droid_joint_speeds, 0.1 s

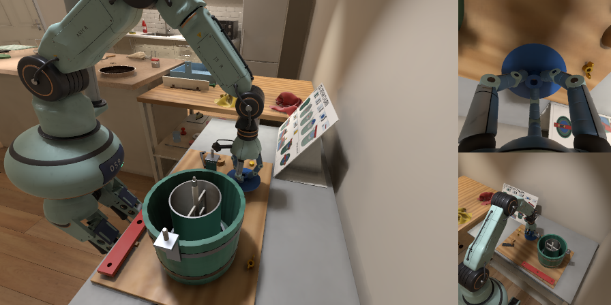R joints 6 41 92 1 39 -77, 529 -53 849, 0 0 -100, 34 94 0, 24, tips 0 -21 145, 16 9 144, -17 10 144. Torso joints 280. Base. Camera 496 -586 1295, -3 83 -56, 100 6 4

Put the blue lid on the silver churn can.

[0.00, -0.01, -0.01, 0.00, 0.02, 0.00, 0.94, 0.000, 0.016, -0.010, -0.017, -0.010, -0.011, 0.020, -0.010, -0.015, 0.000, 0.000, 0.000, 0.00]
